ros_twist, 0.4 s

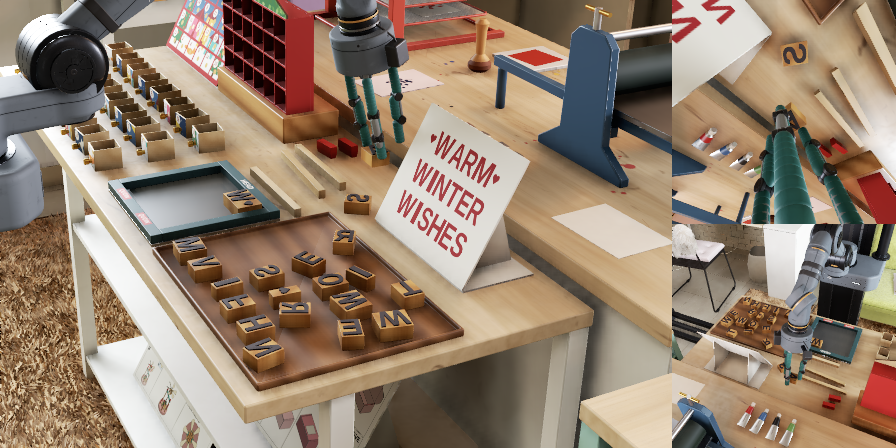R 722 21 82, 22 -1 -98, -98 4 -22, 47. Base. Camera -115 -1456 766, 41 80 -44, 89 -45 1

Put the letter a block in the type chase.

twist: {linear: {x: -0.087, y: 0.026, z: 0.000}, angular: {x: -0.02, y: -0.01, z: 1.69}}
gripper: {position: 0.042}
cmd_vel: {linear: {x: 0.000, y: 0.000}, angular: {z: 0.000}}
